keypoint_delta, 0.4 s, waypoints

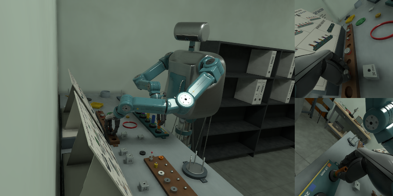R 119 440 1090, 0 100 0, 40 0 -92, 9, tips 14 33 124, 24 54 125, 7 60 125. L -146 478 982, 0 100 0, 80 0 -60, 10, tips 15 -32 124, 24 -57 125, 6 -56 125. Base. Camera 514, 3 26 96, 100 -10 0

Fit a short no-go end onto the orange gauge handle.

R500503500504500493496500509t500509498i499498500m499494498 L500490500492500506508500494t501488497i498506498m500504498 B500500500
